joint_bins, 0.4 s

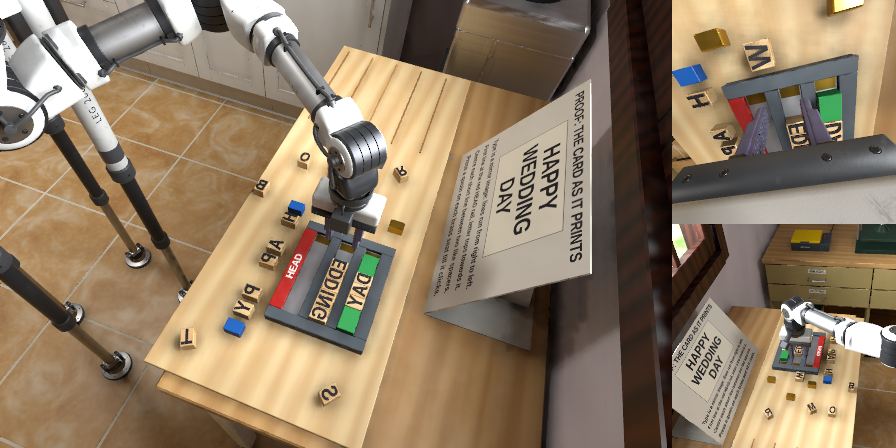R joints -76 103 99 98 -101 -80 -126, 702 245 69, -1 0 -100, 96 28 -1, 40. Torso joints 616. Base. Camera 897 -122 710, -28 49 -82, 81 58 7

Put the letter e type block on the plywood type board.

142 124 131 126 132 130 116 92 128 128 128 128
